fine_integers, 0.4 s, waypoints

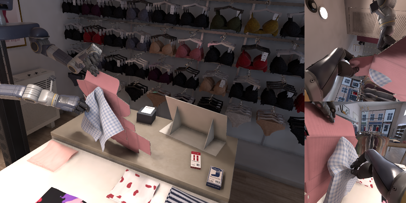R 770 -91 334, 24 68 -69, 93 4 37, 0, tips 14 36 125, 23 51 126, 6 52 126, -10 40 58, -21 39 53. L 774 -9 493, 81 -29 -52, -2 86 -51, 0, tips 15 -40 124, 24 -50 125, 5 -55 125, -10 -43 56, -22 -42 51. Base. Camera 1460 -783 820, -40 82 -41, 88 46 7
77019,-9055,33376,-16939,-20590,-10702,16,1405,3616,12531,2343,5056,12577,587,5208,12638,-954,3981,5831,-2109,3946,5268,77377,-930,49265,-3206,21459,-5836,0,1464,-4029,12395,2364,-5034,12460,533,-5514,12507,-986,-4293,5611,-2181,-4159,5054,0,0,0

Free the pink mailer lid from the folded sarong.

77019,-9045,33367,-16940,-20594,-10702,0,1864,7047,10957,1871,3289,11794,480,3599,11691,-1055,4135,5682,-2087,4015,5196,77386,-908,49310,-3202,21449,-5831,0,1938,-6632,11193,1816,-3023,11309,513,-4585,12026,-997,-4314,5606,-2146,-4162,5044,-1,-1,0
